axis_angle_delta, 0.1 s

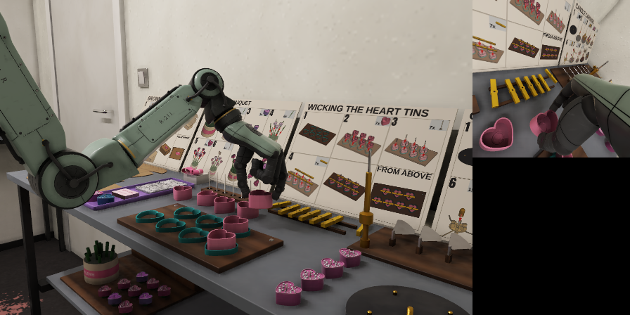R 630 -141 83, 0 0 -100, 52 -86 0, 30, tips 19 22 148, 19 88 150, 8 54 76, -13 51 68. Base. Camera -26 -736 329, 68 71 -19, 72 -70 0

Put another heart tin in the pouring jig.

position: -3.8 0.6 0.4; rotation: 0.22 0.23 0.95 1.6; gripper: 1.5; thumb: 0.0 1.1 -0.2; index: 0.1 -1.1 -0.2; middle: 0.0 0.0 0.0; ring: -0.1 0.1 0.0
base: 0.0 0.0 0.0
